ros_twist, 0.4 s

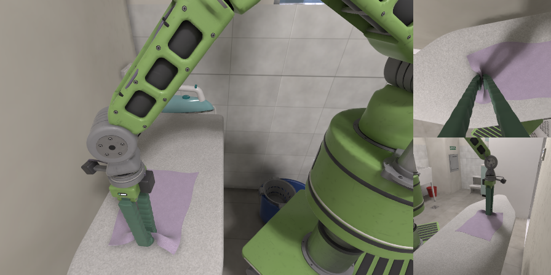R 379 573 902, 1 0 -100, 68 -73 0, 3. Camera 54 646 1426, 61 -53 -59, -66 -75 0

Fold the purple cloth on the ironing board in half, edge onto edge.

twist: {linear: {x: 0.000, y: -0.001, z: 0.015}, angular: {x: 0.00, y: 0.00, z: 0.00}}
gripper: {position: 0.005}
